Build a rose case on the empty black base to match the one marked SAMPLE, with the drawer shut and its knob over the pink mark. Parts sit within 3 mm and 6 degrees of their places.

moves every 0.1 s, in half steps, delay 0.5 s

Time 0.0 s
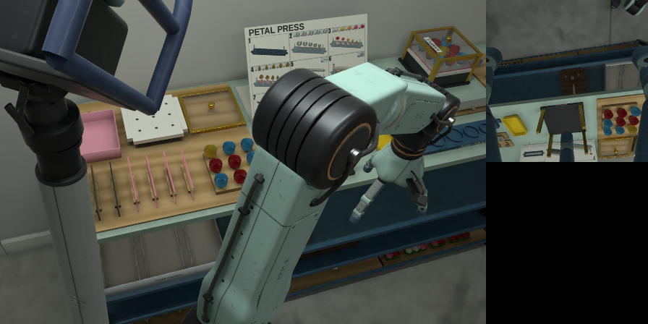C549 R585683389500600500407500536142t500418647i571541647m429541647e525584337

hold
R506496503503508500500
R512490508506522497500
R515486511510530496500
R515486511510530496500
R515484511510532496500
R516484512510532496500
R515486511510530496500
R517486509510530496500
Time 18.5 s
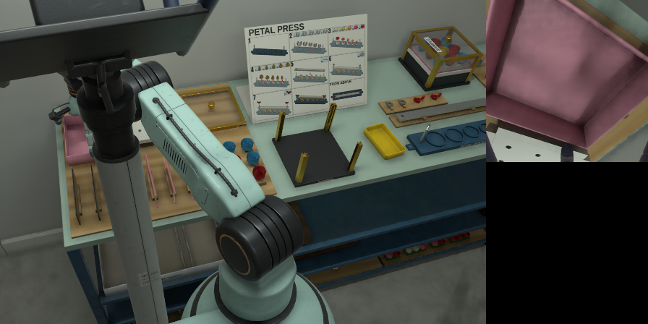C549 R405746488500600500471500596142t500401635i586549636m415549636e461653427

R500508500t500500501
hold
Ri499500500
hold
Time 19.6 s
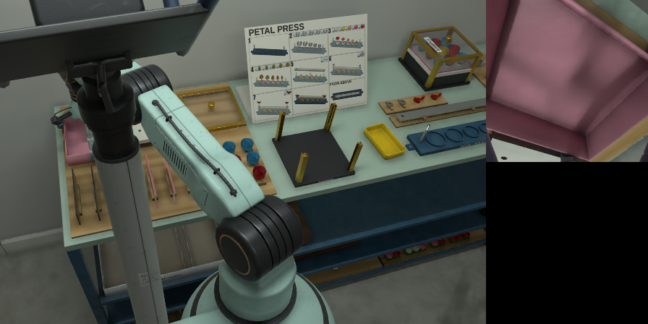C549 R406750488500600500471500596142t500400636i585549636m415549636e460655428

hold
Ri471484511m527486510
hold
hold
R500494500
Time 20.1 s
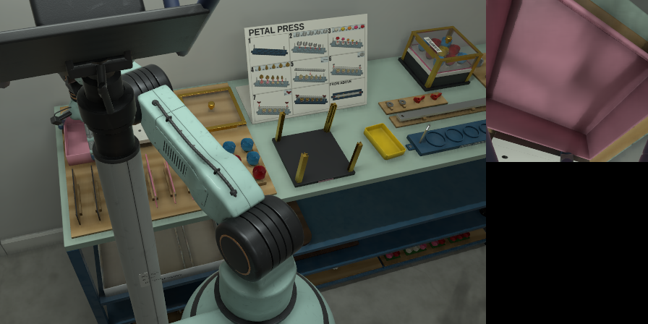C549 R406749488500600500471500596142t500405638i582546638m419546639e460655428

R500484500
R499476501
R500474500t500513504i469487510m529489509
R501474501t500512504i469488510m530490509
R501476501i468488510
R500476500t500511504i468489510m530491509
R500476500i469490510
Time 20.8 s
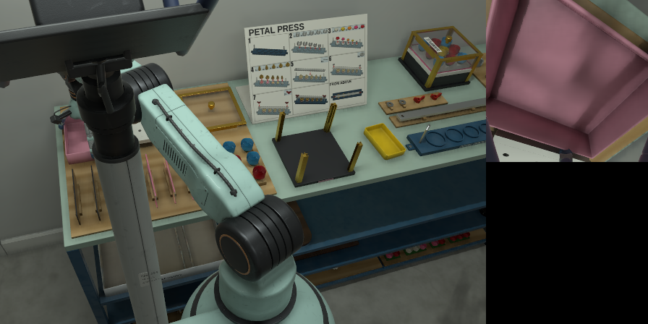C549 R406748488500600500471500596142t500413642i581543639m419544639e460654428

R500484500
Rt500510503i468491510m530492509
hold
hold
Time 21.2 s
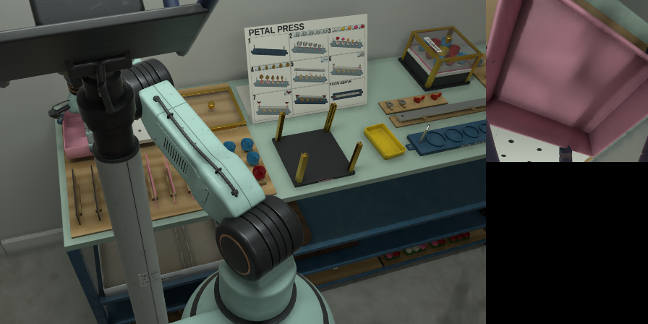C549 R406743488500600500471500596142t500414642i581543639m420544639e461651427

Rt500508503i467491510m531492509
hold
hold
Rt500507503i466491510m532493509
Ri465492510
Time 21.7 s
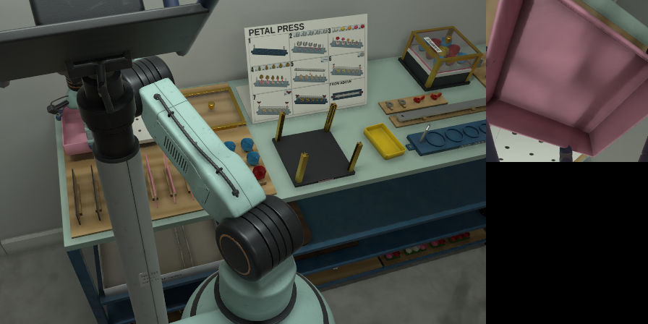C549 R406740488500600500471500596142t500414642i581544639m420544639e461649427

Rt500506502
Rm533493509
Rt500505502i464492510m533494509
hold
Rt500504502m534494509
R501492499500502500500i463492510
R502480496500504500500t500503501
R505462493500506500500i463493510
R508448490500508500500i462493510m535495509
R513440488500512500500t500502501
R522440485499518499500
R529448484499526499500
R535462487500532500500
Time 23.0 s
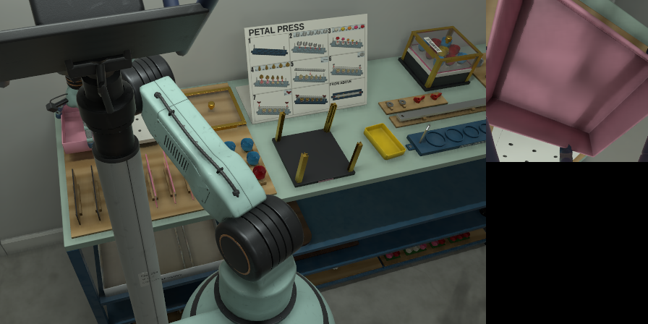C549 R406737487500600500473499596142t500413642i581544639m420544639e462647426

R539472492499532501500t500502500i461493510m536495509
R544476492497534500500
R550476492499534499500
R556478493500534500500t501501501
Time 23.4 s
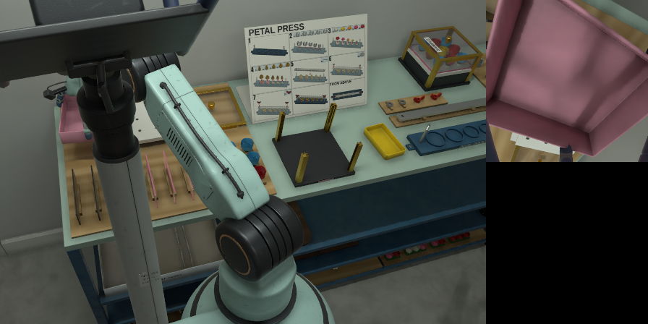C549 R411723484500600500487500599142t500413642i581544639m420544639e466633423

R561478493500534500500
R564480493499532499500
R565484495499534499500
R570488496499534499500
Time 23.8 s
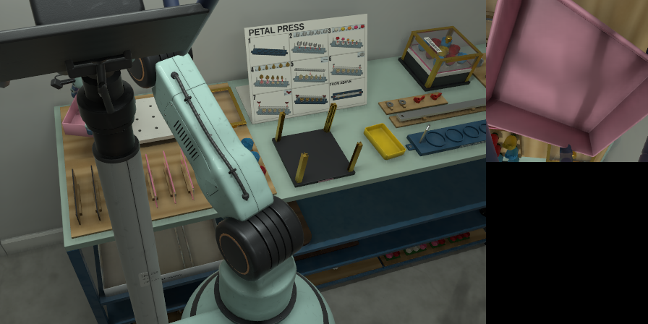C549 R419718483499600500510500600142t500413641i581544639m420544639e471625421

R571488498500534500500
R572488496500534500500m536494510
R575488496499534499500
R577488495499532499500
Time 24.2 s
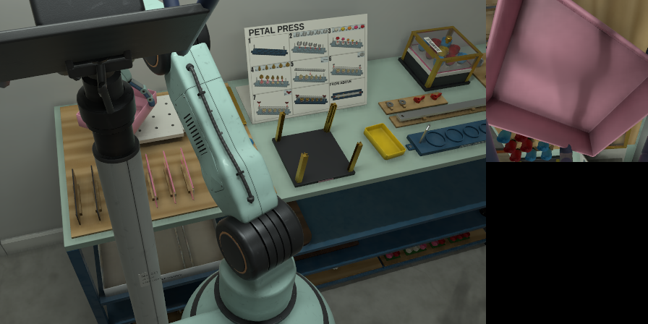C549 R434714481499600500538500593142t500412642i581544639m420544639e480614418

R577490495500534497500
R577492495500534497500
R574496495500534500500m537494509
R572496496500534500500
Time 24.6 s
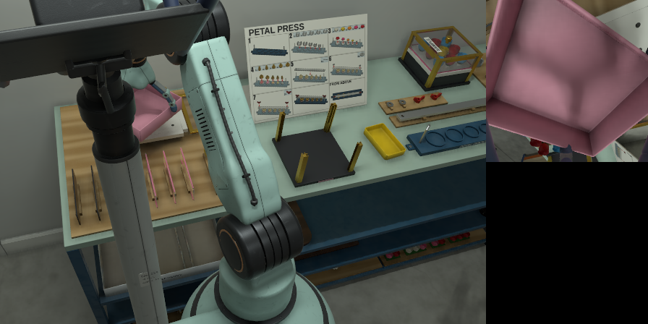C549 R450712481499600500561501580142t500412642i580544639m420544639e489607416

R572496496499534499500
R571496498499534499500
R570498496500534500500
R567498496500532500500
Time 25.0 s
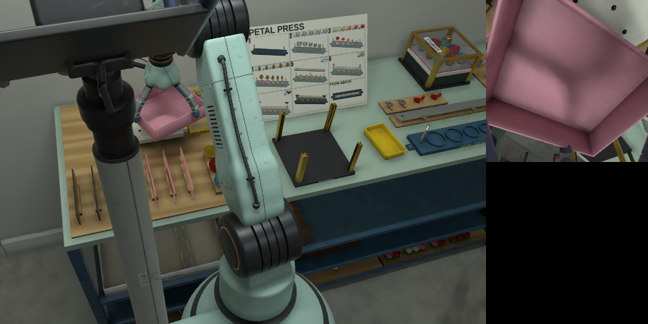C549 R464710480500600500577500564142t500412642i580544639m420545639e495602413

R550500495499524499500
R524500500500512497500
R506500500
hold
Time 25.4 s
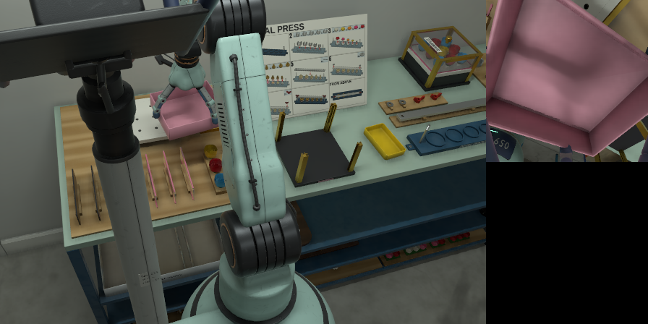C549 R480710480499600500591501542142t500412642i580544639m420544639e502599411

R499498499500500500500
R513498499500508500500
R537498499500522500500
R554498497500532500500
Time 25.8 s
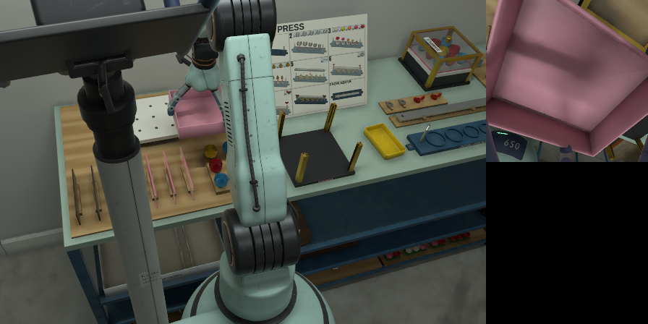C549 R489710480500600500596500528142t500412642i580544639m420544639e506597410

R558500496500534500500
R558500496500534500500
R557498497500534500500
R557498497499534499500
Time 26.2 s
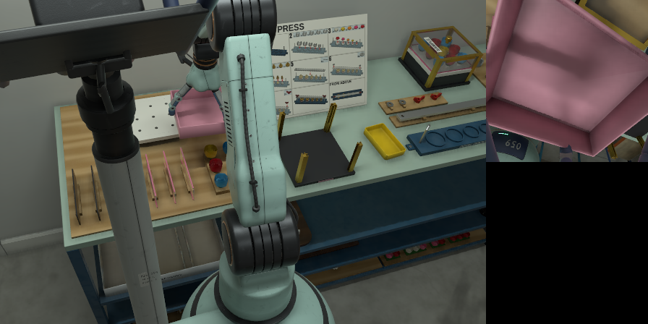C549 R491710479500600500597500524142t500412642i580544639m420544639e506597410

R557498497499534499500
R555498498500534500500
R555498498501534499500
R557498497500534497500
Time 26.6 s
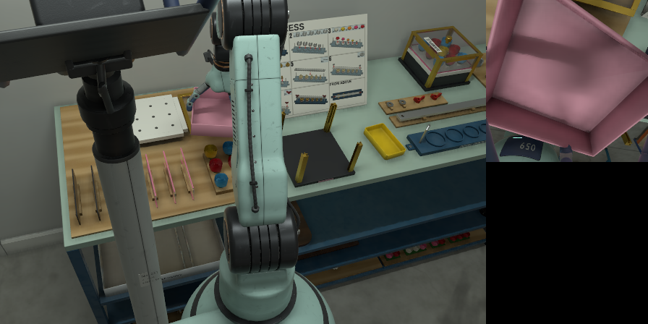C549 R503710479499600500600501498142t500412642i580544639m420544639e511596409

R557500497499532499500
R555502498500532500500
R558502498500534500500
R558502498500534500500
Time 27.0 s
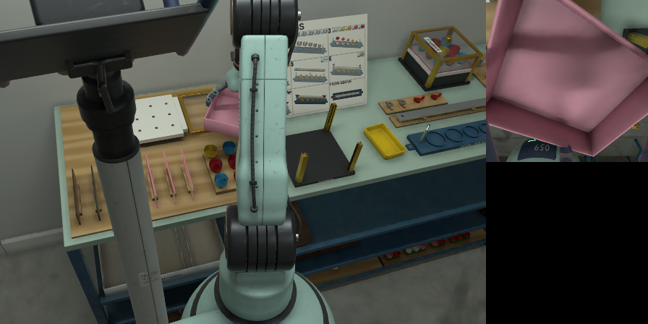C549 R517709478499600500595501469142t500412642i580544639m420545639e516595408

R559502500500534497500
R562502500500534497500
R564502502500534500500
R566502502500534500500
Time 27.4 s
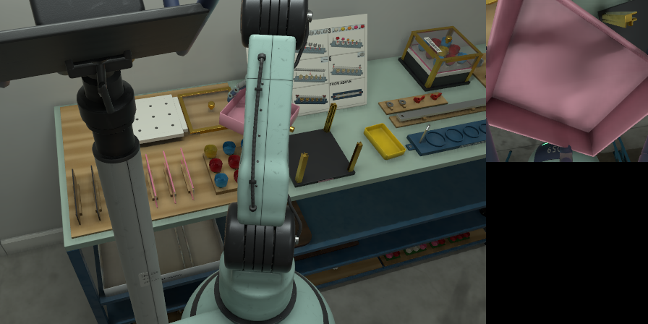C549 R528710478499600500586500449142t500412642i580544639m420545639e519595409

R569502502499532499500
R572502502499532499500
R576506506501534499500
R575510511501532499500
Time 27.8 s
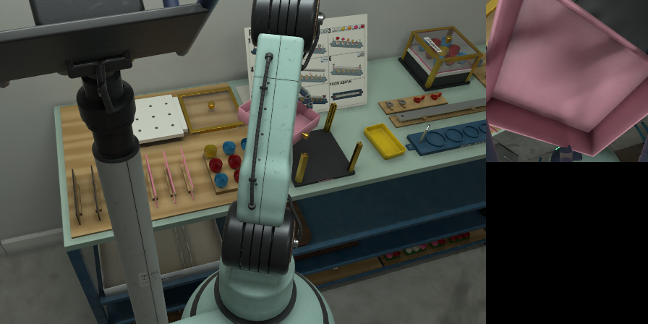C549 R541710478500600500570500429142t500412642i580544639m420545639e524596410

R567512512500528500500
R553512511499520499500
R539508507500514497500
R524504505501510499500
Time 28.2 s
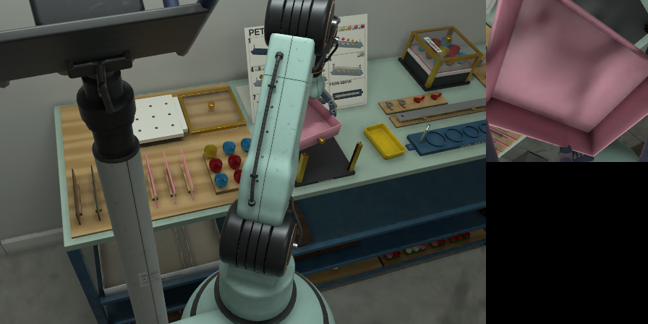C549 R557711479499600499550500413142t500412642i580544639m420545639e530598412

R510502502
hold
hold
R500498500
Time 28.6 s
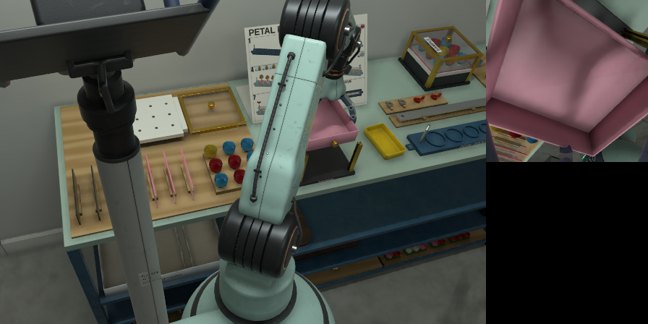C549 R571714482500600499532499405142t500412642i580544639m420545639e538603417

R500502500
R500506500497498500500
R500510500496498498500
R500512503
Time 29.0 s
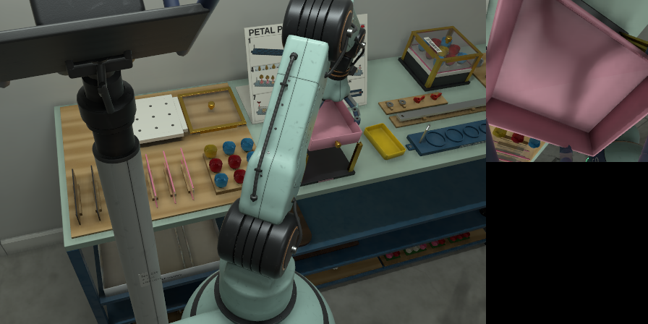C549 R572714482500600500530500404142t500412642i580544639m420545639e539604417

R501510501499498499500
hold
R500500500
hold
Rm537493509
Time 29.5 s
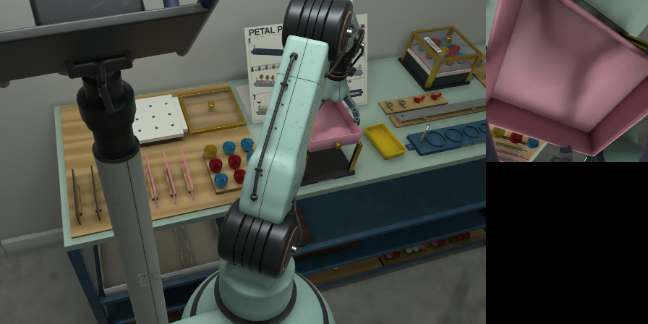C549 R572716482500600498530498405142t500412642i580544639m420545639e539605419

R500502500
R500506500
R500510500
R500512500500502500500
R500512500
R500510500
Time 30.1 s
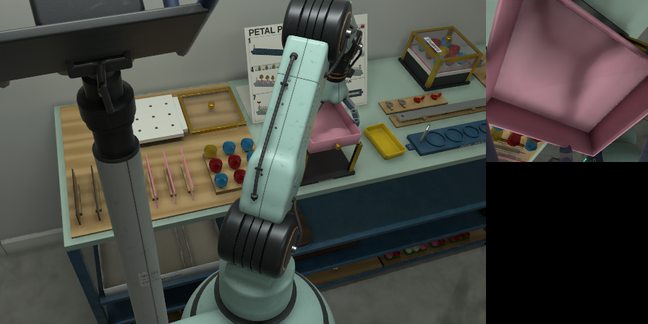C549 R572717482501600498531497405142t500412642i580544639m420544639e539605419

R499510499
R499510499
R500510500
R500510500
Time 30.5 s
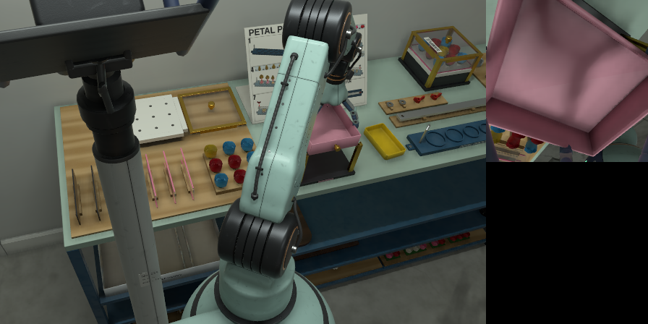C549 R573719482501600498531497405142t500412642i580544639m420544639e540606420

R500512500
R500510500
R500504500501500501500
hold
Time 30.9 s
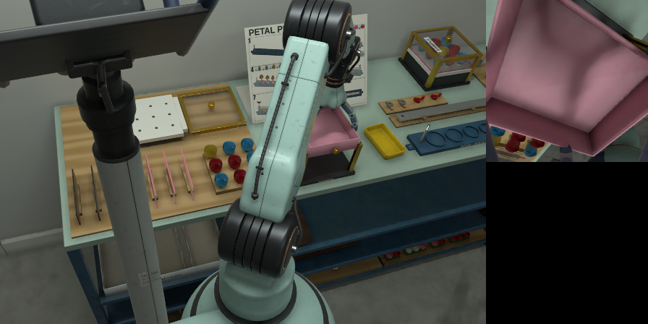C549 R572721482501600498530498405142t500412642i580544639m420544639e540607421

R501498499
hold
R500498500
hold
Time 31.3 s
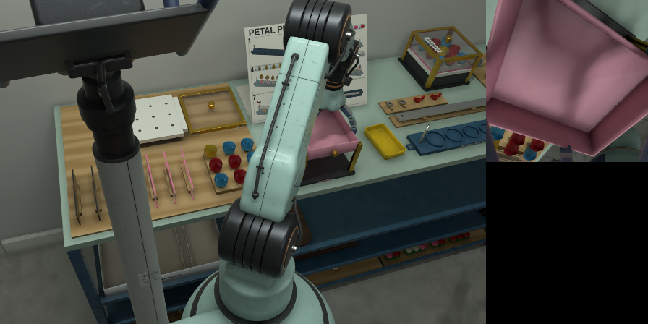C549 R572724482501600498530498405142t500412642i580544639m420544639e541608422

R500504500
R500508500
R499510499
R499510499
R499512499
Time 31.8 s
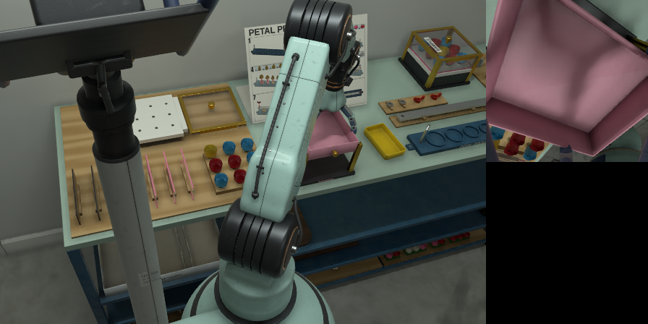C549 R572724482500600498530498405142t500412642i580544639m420544639e541608422

R500512500
R499510501
R499510501
R499510501
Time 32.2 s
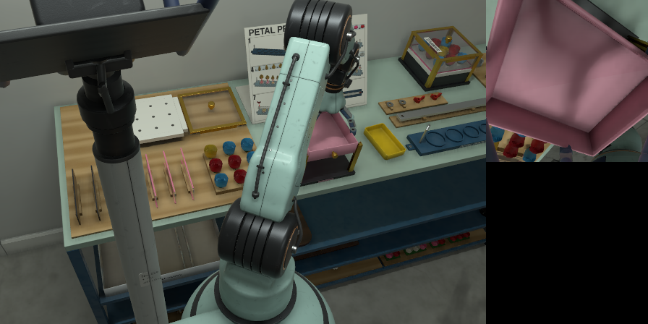C549 R572726482500600498530498405142t500412642i580544639m420544639e541609422

R500510500
R501510501500502500500
R501510501
R500510500
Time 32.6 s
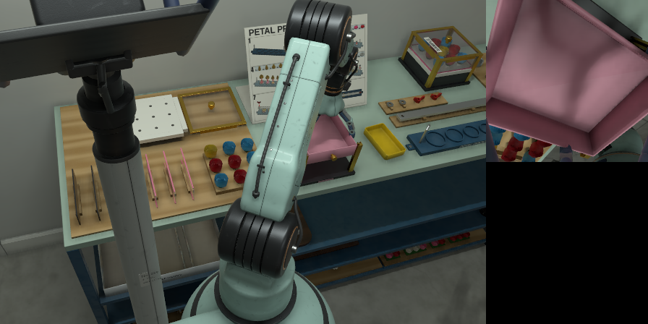C549 R572728482500600498531498405142t500412642i580544639m420544640e541610423

R500512500
R500512500
R499510501
R500510500
